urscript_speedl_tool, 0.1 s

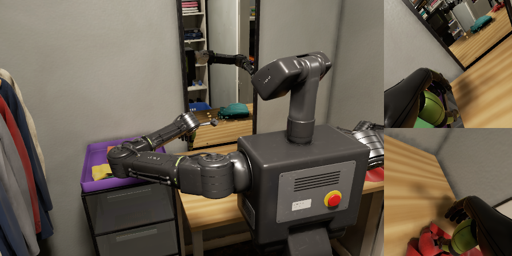R 746 725 1252, 6 99 10, 50 -12 86, 41, tips 15 21 124, 21 76 125, 4 77 125, -13 79 121, -27 81 109. L -44 573 1165, -4 96 27, 14 28 -95, 41, tips 15 -19 125, 21 -75 126, 4 -75 125, -13 -76 122, -27 -78 109. Base. Camera 1580, -2 40 92, 100 6 0

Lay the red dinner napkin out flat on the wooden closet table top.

speedl(in_tool([-0.006, -0.002, 0.064, 0.12, -0.04, -0.02]), a=5) # right
rq_move(132) # right
set_thumb([0.000, 0.000, 0.000]) # right
set_index([0.000, 0.000, 0.000]) # right
set_middle([0.000, 0.000, 0.000]) # right
set_ring([0.000, 0.000, 0.000]) # right
set_little([0.000, 0.000, 0.000]) # right
speedl(in_tool([-0.002, 0.003, -0.002, 0.00, 0.00, 0.00]), a=5) # left
rq_move(146) # left
set_thumb([0.000, 0.000, 0.000]) # left
set_index([0.000, 0.000, 0.000]) # left
set_middle([0.000, 0.000, 0.000]) # left
set_ring([0.000, 0.000, 0.000]) # left
set_little([0.000, 0.000, 0.000]) # left
set_base([0.000, 0.000, 0.00])
